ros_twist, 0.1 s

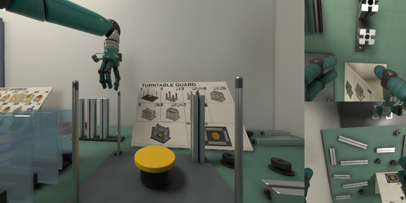R 305 -433 429, 0 0 -100, 0 100 0, 126, tips 0 -75 146, 12 74 147, -12 74 147. L 599 219 236, 0 -1 -100, 100 0 0, 56, tips 0 38 146, 12 -36 147, -12 -36 147. Base. Head 6 0. Camera 190 9 171, 100 10 0, 10 -100 0

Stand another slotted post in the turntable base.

right_twist: {linear: {x: 0.000, y: 0.000, z: 0.000}, angular: {x: 0.00, y: 0.00, z: 0.00}}
right_gripper: {position: 0.126}
right_thumb: {thumb_x: 0.000, thumb_y: 0.000, thumb_z: 0.000}
right_index: {index_x: 0.000, index_y: 0.000, index_z: 0.000}
right_middle: {middle_x: 0.000, middle_y: 0.000, middle_z: 0.000}
left_twist: {linear: {x: 0.049, y: 0.125, z: -0.063}, angular: {x: 0.03, y: 0.02, z: -0.02}}
left_gripper: {position: 0.057}
left_thumb: {thumb_x: 0.000, thumb_y: 0.000, thumb_z: 0.000}
left_index: {index_x: 0.000, index_y: 0.000, index_z: 0.000}
left_middle: {middle_x: 0.000, middle_y: 0.000, middle_z: 0.000}
cmd_vel: {linear: {x: 0.000, y: 0.000}, angular: {z: 0.00}}
head: {pan: 0.00, tilt: 0.00}
